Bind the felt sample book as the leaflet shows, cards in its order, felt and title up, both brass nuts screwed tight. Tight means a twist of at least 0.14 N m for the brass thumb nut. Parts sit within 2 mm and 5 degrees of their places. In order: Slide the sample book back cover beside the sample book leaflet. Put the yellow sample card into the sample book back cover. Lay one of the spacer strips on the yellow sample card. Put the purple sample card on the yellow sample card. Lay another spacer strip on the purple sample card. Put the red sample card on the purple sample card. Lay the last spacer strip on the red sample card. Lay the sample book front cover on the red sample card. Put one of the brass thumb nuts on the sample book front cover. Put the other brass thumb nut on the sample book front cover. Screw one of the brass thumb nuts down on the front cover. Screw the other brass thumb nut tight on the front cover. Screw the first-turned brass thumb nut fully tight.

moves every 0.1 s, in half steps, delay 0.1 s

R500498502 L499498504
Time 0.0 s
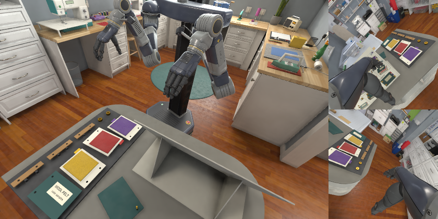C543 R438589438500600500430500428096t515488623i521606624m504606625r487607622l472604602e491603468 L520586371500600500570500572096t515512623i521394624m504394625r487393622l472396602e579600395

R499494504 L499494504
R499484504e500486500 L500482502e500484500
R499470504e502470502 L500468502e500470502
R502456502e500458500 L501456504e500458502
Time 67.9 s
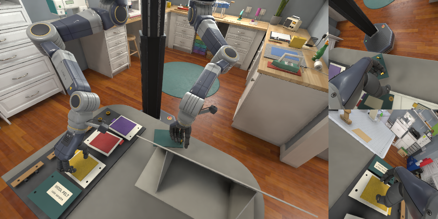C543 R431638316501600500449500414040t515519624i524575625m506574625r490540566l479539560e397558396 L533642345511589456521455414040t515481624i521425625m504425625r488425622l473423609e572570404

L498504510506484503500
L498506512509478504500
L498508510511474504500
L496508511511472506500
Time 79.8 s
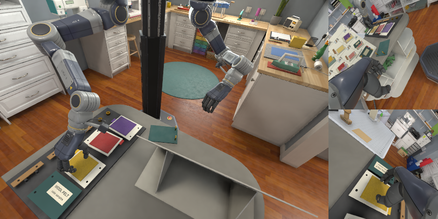C543 R431637317500600500449500414040t515519624i524575625m506574625r490540566l479539560e397558396 L571626391500600500585500553041t515481624i521425625m504426625r488425621l472424609e603595476

L506498503
hold
hold
Rt500499500i500501500m500501500
Rt500493502i500509502m500506501r500499505l500499501
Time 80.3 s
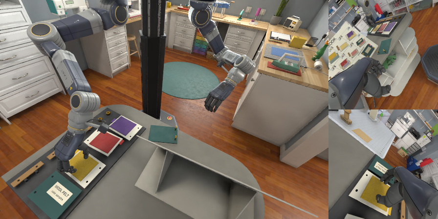C543 R432637316500600500449500414040t515519624i524575625m506574625r490540566l479539560e397558396 L572626392500600500583500555041t515481624i521425625m504426625r488425621l472424609e602596477

Rt500485502i499520502m499516502r499500524l501497514
Rt500476500i498523500m498523501r498526549l499510538
Rt501480498i497520496m498519500r498554549l495543546
Rt500484497i498512497m499516499r498564528l492565527
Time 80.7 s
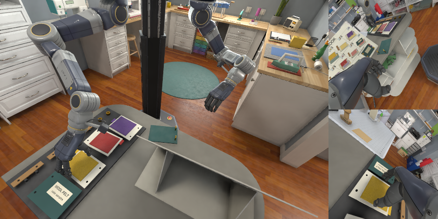C543 R431637316500600500449500414081t515499626i522597627m505593627r489550606l479540588e397558396 L572626392500600500583500555041t515481624i521425625m504426625r488425621l472424609e602596477

Rm499510498l492554504
Rr500517498l498527493
Rr500506499l500508496
Rm500501500
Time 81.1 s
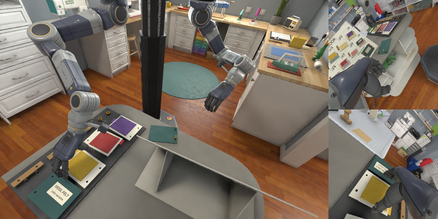C543 R431637316500600500449500414096t515488623i521606624m504606625r487605622l471603603e397558396 L572626392500600500583500555041t515481624i521425625m504426625r488425621l472424609e603596477

R501504504
R504516509
R506526511
R504524509
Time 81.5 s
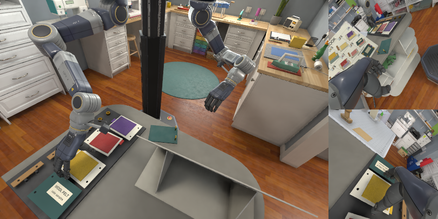C543 R432641318500600500449500414096t515488623i521606624m504607625r487607622l471604602e397560396 L572626392500600500583500555041t515481624i521425625m504426625r488425621l472424609e602596477

R501518504
R500512502
R500506502
hold
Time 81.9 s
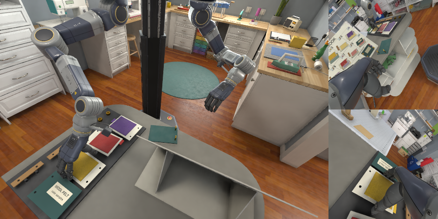C543 R432644318500600500449500414096t515488623i521606624m504607625r487607622l471604602e398562396 L572626392500600500583500555041t515481624i521425625m504426625r488425621l472424609e602596477

R498500500
R495500493e508494491
R494500491
R496504497
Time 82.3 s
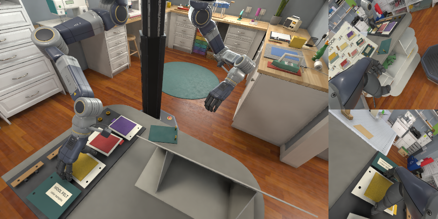C543 R432644316500600500449500414096t515488623i521606624m504606625r487607622l471604602e399561395 L572626392500600500583500555041t515481624i521425625m504426625r488425621l472424609e602595477

R503508505
R503508505
R501506504
hold
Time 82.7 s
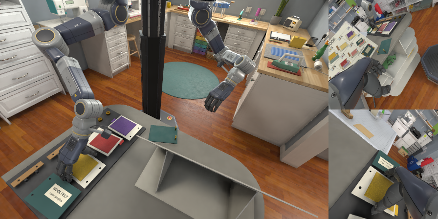C543 R432646317500600500449500414096t515488623i521606624m504606625r487607622l471604602e399562396 L572626392500600500583500555041t515481624i521425625m504426625r488425621l472424609e602595477

R502500502
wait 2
Rt500504501i500491501m500495500r500495500l501497502
hold
Rt500504501i500494501m500495500l500497502
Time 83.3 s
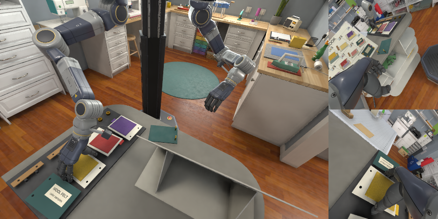C543 R432646317500600500449500414096t515489623i521602625m504604625r487604622l472603603e399562396 L572626392500600500583500555041t515481624i521425625m504426625r488425621l472424609e602595477

Ri500500501m500495500r500496500l500497501
Rm500495500
Rt500507502i500494501m500499500r500493500l500495502
Rt500512503i500491501r500501500
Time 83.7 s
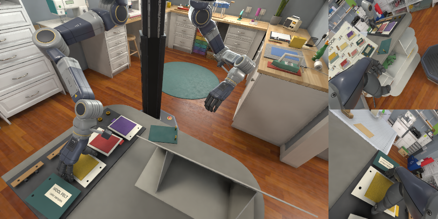C543 R432646317500600500449500414096t515489623i521602625m504600625r487601622l473597606e399562396 L572626392500600500583500555041t515481624i521425625m504426625r488425621l472424609e602595477

Rt499513503i500493501r500501500
Ri500495501m500499500r501500500
Rr500499500
hold
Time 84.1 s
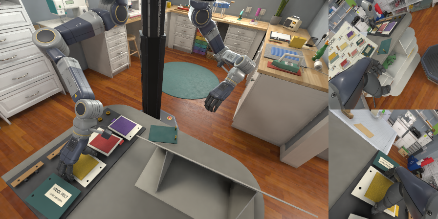C543 R432646317500600500449500414096t515490624i521601625m504601625r487601621l473592608e399562396 L572626392500600500583500555041t515481624i521425625m504426625r488425621l472424609e602595477

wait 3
R500494502
R498488502
R498478502t501510502i500493501
R500472502
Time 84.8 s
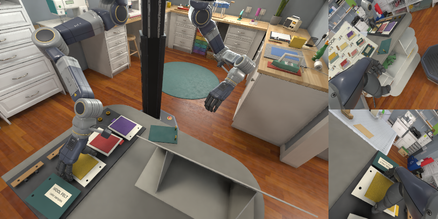C543 R432645317500600500449500414096t514490624i521601625m504601625r487601621l473592608e399562396 L572626392500600500583500555041t515481624i521425625m504426625r488425621l472424609e602595477

R500472502
R500478502
hold
hold
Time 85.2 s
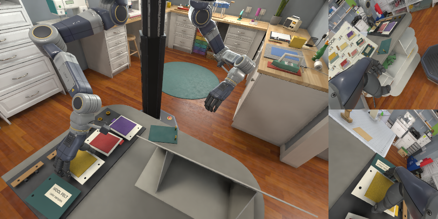C543 R432640317500600500449500414096t515490623i521600625m504601625r487601621l473592608e397559396 L572626392500600500583500555041t515481624i521425625m504426625r488425621l472424609e602595477

hold
R510498512
R523496527500496500500e498494500
R540494546500492502500e493494503
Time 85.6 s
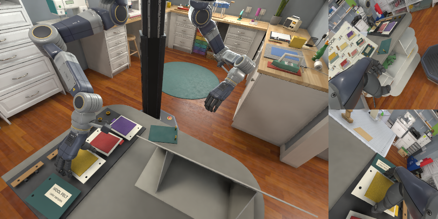C543 R434639320501600500450500414096t515490623i521601625m504601625r487601621l473592608e397559396 L572626392500600500583500555041t515481624i521425625m504426625r488425621l472424609e602595477

R553494563500488502500e493498507
R562496573500486500500e493504507
R565496577500486498500e497504504
R569496578502486500500e504508499
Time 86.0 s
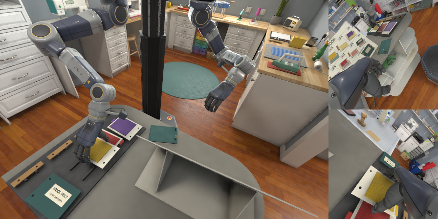C543 R447639334500600500458500409096t515490623i521600625m504601625r487601621l473592608e395559398 L572626392500600500583500555041t515481624i521425625m504426625r488425621l472424609e603596477

R573494575502486500500e514510490
R578494570500484500500e522514482
R581494566500484500500t499510502r501498501e531516477
R584496561502484500500e542518471
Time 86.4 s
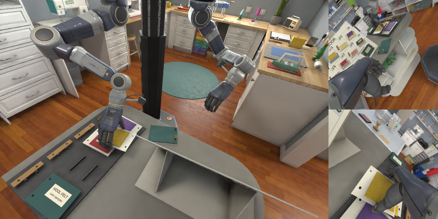C543 R464637349500600500469500405096t515490623i521600625m504601625r487601622l473592608e400562395 L572626392500600500583500555041t515481624i521425625m504426625r488425621l472424609e603596477

R587496555502484500500e551520467
R593496548500486498500r500499500e562522463
R598494541500486498500e573522461
R600498529500484500500e582522463
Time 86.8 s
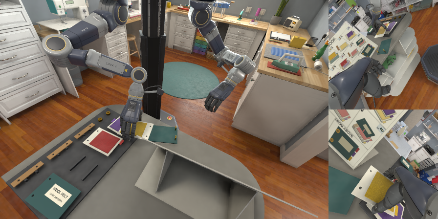C543 R481637359500600500478500402096t515490623i521600625m504601625r488601622l473592608e409565389 L572626392500600500583500555041t515481624i521425625m504426625r488425621l472424609e602596477

R602498519500484500500e588518468
R602498509500486500500e589512472
R595500502500488500500e584508477
R570510497500490498500e561508489
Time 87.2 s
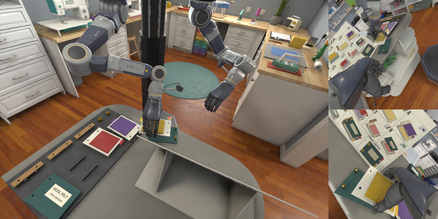C543 R503636362499600500489500401096t514490623i521600625m504601625r488601622l473592608e427569382 L572626392500600500583500555041t515481624i521425625m504426625r488425621l472424609e603596477

R539518497500494498500
R514516499
R502510502
Rt501510503
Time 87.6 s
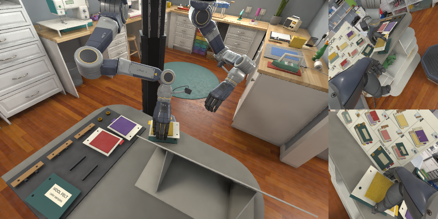C543 R511640362500600501493501400096t514490623i521600625m504601625r488601622l473592608e437571381 L572626392500600500583500555041t515481624i521425625m504426625r488425621l472424609e602595477

R498502502
hold
hold
Rt500509501
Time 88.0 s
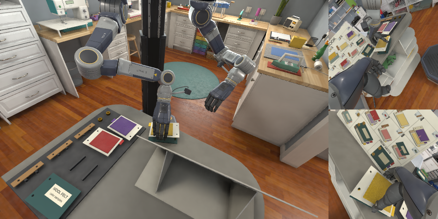C543 R511640362500600500493500400087t515496625i521596625m504600625r488601622l473592608e437572381 L572626392500600500583500555041t515481624i521425625m504426625r488425621l472424609e602595477

Rt500504500
Rt499496498i500498499m500496500r500497500l500495501
Rt500498498i500497499m500495500r500496500l500494501
Rt500500499i500496500m500495500l500495501
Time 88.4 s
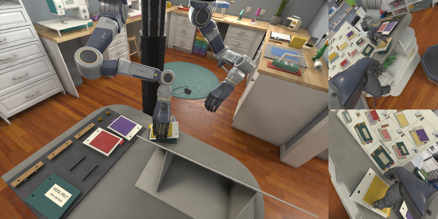C543 R511640362500600501493501400081t515499625i521592625m504598625r488599622l473588609e437572381 L572626392500600500583500555041t515481624i521425625m504426625r488425621l472424609e602595477

Rt500504500i500494500m500495500r500496500l499500499
Rt500505500i500494500m500495500r500496500l499502499
Rt500505500i500495500m500495500r500496500l499503498
Rt500504500i500494500m500495500r499496500l499503498
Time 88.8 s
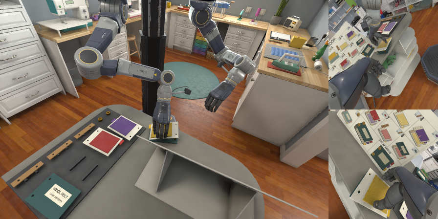C543 R511640362500600501493501400070t515503625i521586625m504591625r488594622l473582611e437572381 L572626392500600500583500555041t515481624i521425625m504426625r488425621l472424609e602595477

Rt500504500i500494500m500495500r499496500l499504498
Rt500505500i500495500m500495500r500496500l499508498
Ri500495500m500495500r500496500
Rt500504500i500495500m500495500r500495500
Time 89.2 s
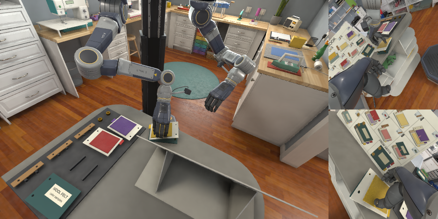C543 R511640362500600501493501400058t515509624i521579625m504584625r487588622l473588610e437572381 L572626392500600500583500555041t515481624i521425625m504426625r488425621l472424609e602595477

Rt500504500i500495500m500495500r500495500
Rt500505500i500495500m500495500r500495500
Rt500504500i500495500m500495500r500495500
Rt500504500i500495500m500495500r500495500
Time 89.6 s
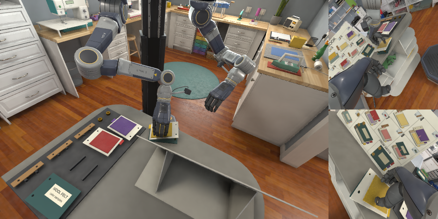C543 R511640362500600501493501400048t515513624i521573625m504579625r487583622l472590609e437572381 L572626392500600500583500555041t515481624i521425625m504426625r488425621l472424609e602595477

Rt500504500i500495500m500495500r500495500
Rt500504500i500495500m500495500r500495500
Rt500504500i500495500m500495500r500495500
Rt500504500i500495500m500495500r500495500
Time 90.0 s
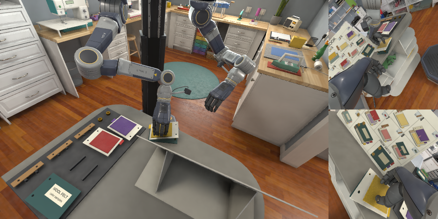C543 R511640362500600501493501400037t515518624i521567625m504572625r487577622l472590609e437572381 L572626392500600500583500555041t515481624i521425625m504426625r488425621l472424609e602595477

Rt500504500i500495500m500495500r500494500
Rt500504500i500495500m500495500r500494500
Rt499504500i500495500m500495500r500494500
Rt499504500i500495500m500495500r500494500
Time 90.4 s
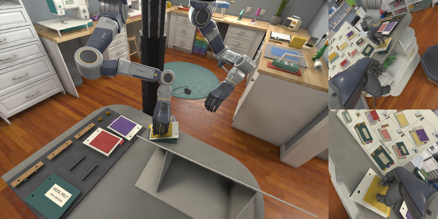C543 R511640362500600501493501400025t515523625i521560625m504565625r487569622l472590609e437572381 L572626392500600500583500555041t515481624i521425625m504426625r488425621l472424609e602595477

Rt500505500i500495500m500495500r500494500
Rt500505500i500495500m500495500r500494500
Rt500505500i500495500m500495500r500494500
Rt500505500i500495500m500495500r500494500
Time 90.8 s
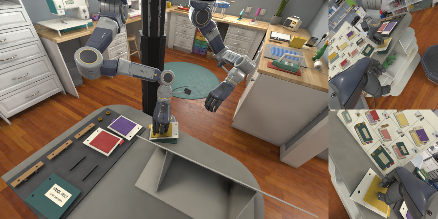C543 R511640362500600501493501400013t515528625i521554626m504559625r488561622l472590609e437572381 L572626392500600500583500555041t515481624i521425625m504426625r488425621l472424609e602595477

Rt500505500m500495500r500494500
Rt500505500m500495500r500494500
Rt500505500m500495500r500494499
Rt500502500i500504500m500503500r500502499l499490502
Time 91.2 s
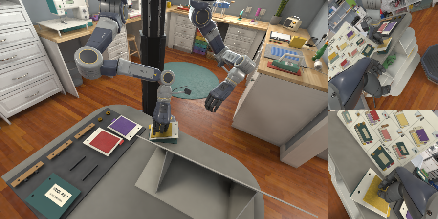C543 R511640362500600501493501400002t515534625i521550626m504553626r488554622l472590609e437572381 L572626392500600500583500555041t515481624i521425625m504426625r488425621l472424609e602595477

R495494503499500496500t500492500i500517500m500513500r499511500l501480500
R493486507498500489500t500483500i500523501m500522501r499521501l501491499
R490486508497500481500t500476500i500526500m500522500r500522501l501508498
R488492510496498477500t500473499i500528499m500522500r501523500l500517499
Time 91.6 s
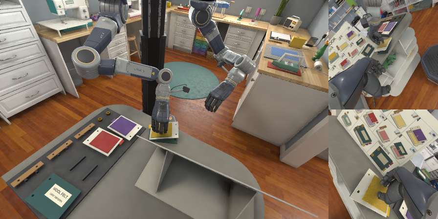C543 R511639362506600500493500400030t515524625i521569626m504569626r487569622l473576609e434572381 L573626392500600500583500555041t515481624i521425625m504426625r488425621l472424609e602595477

R486496510497498473500t500473499i500528499m500523500r501527500l500518497
R488498510497500473500t500476498i500522499m500526500r500526500l500516494e445508522
R492500509499500482500i500512499m500520499r500519499l500511495
R497502506i500506499m500511499l500508496
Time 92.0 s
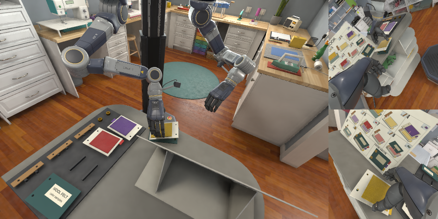C543 R509638364524597498493499400094t515491624i521601625m504600626r487601623l472598605e423574386 L572626392500600500583500555041t515481624i521425625m504426625r488425621l472424609e602596477

Ri500503499
hold
R498500502
Ri500501500
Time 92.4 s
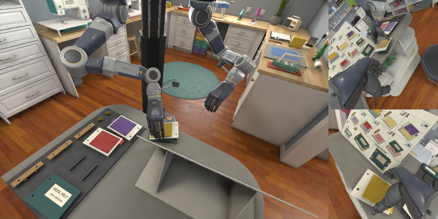C543 R509638364525597498494500400096t515487623i521605624m504606625r488607622l472604602e421574387 L572626392500600500583500555041t515481624i521425625m504426625r488425621l472424609e602596477

hold
hold
R500500502
R502510500
R506520499
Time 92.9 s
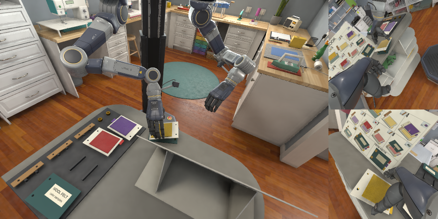C543 R509639364525597498494500400096t515487623i521606624m504606625r488607622l472604602e421575387 L572626392500600500583500555041t515481624i521425625m504426625r488425621l472424609e602596477

R506526501
R506524503
R504520501
R502512500498500500500
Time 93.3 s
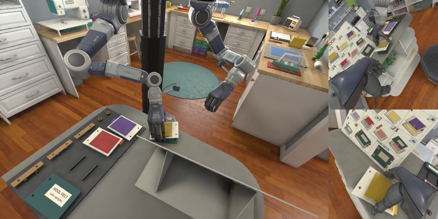C543 R511645364525597498494500400096t515487623i521606624m504606625r488607622l472604602e423578388 L572626392500600500583500555041t515481624i521425625m504426625r488425621l472424609e602596477

R500506500
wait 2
R500498502
Rt500509502i500496502m500496500r500496500l500497502
Rt500510502m500495500r500495500
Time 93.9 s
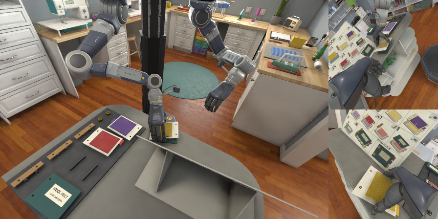C543 R511645364525597497494499400096t515488623i521606624m504606625r488607622l472604602e423578388 L572626392500600500583500555041t515481624i521425625m504426625r488425621l472424609e602596477

Rt500505501l500496502
Rt500504501i500496501m501500500r500501500l500496502
Rt500509502i500494502m500499500r500499500
Rt500512503
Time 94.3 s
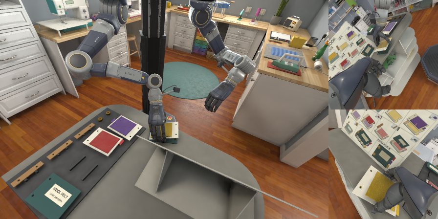C543 R511645364525597497494499400096t515490623i521604625m504603625r488604622l472599605e423578388 L572626392500600500583500555041t515481624i521425625m504426625r488425621l472424609e602596477

Rt500511502r500499500
Ri500493502r500498500
Rt500510502
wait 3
R498498502
R500492502502500502500
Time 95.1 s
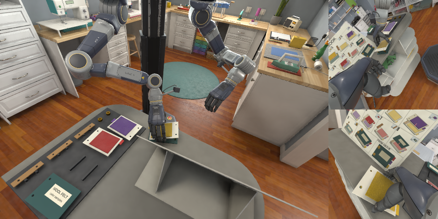C543 R511645364525597497494499400096t515491624i521604625m504604625r487603621l472598606e423578388 L572626392500600500583500555041t515481624i521425625m504426625r488425621l472424609e602596477

R500484500500500508500
R500480498501502518500e533478476
R503480496503502527500
R503482494502502531500
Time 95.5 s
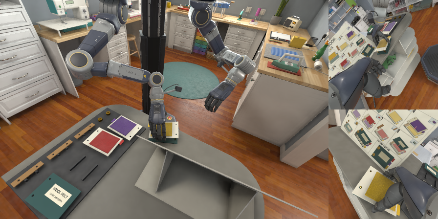C543 R511642364516599498493499400096t515492624i521604625m504604625r487603621l472598606e430575384 L572626392500600500583500555041t515481624i521425625m504426625r488425621l472424609e602595477

R503484494503502527500
R500490498503502517500
R498498500
hold
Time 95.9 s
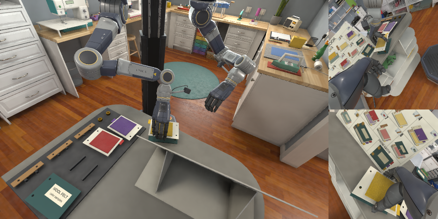C543 R511640363500600500492500400096t515492624i521604625m504604625r487603621l472598606e437573381 L573626392500600500583500555041t515481624i521425625m504426625r488425621l472424609e602596477

hold
Rt499510502i499494502m500498501r500497501
hold
hold
